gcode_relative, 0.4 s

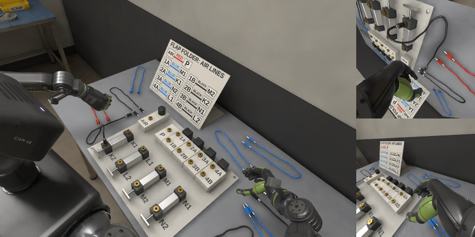R 468 -332 158, -11 67 -73, 99 17 1, 60, tips 15 10 125, 21 84 125, 4 85 125, -12 85 122, -28 87 110. L 450 345 142, 79 35 -51, 1 82 57, 14, tips 15 -26 125, 15 -67 125, 6 -43 74, -10 -40 66, -21 -39 59. Base. Camera 15 -362 826, 58 40 -71, 61 -79 6

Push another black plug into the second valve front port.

T1 G91 G1 X0.0 Y0.0 Z0.0 A0.0 B0.0 C0.0 S59.9
T2 G91 G1 X11.0 Y2.7 Z-4.1 A11.9 B0.5 C-9.9 S14.1
